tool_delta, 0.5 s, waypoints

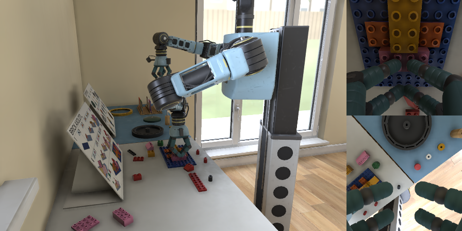R -64 194 1395, 0 100 0, 44 0 90, 22, tips 19 -19 109, 19 19 109, -19 20 109, -19 -20 109. L 23 471 1056, 3 99 -12, 97 0 23, 6, tips 18 10 128, 19 -11 128, -19 -5 126, -19 5 126. Base. Camera 511, 0 27 96, 100 1 0

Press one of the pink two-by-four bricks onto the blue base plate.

R501500500500500500501t500501499m500500500r500500500 L500500505500500500494t500498500i500505499m500501501r500499501 B500500500
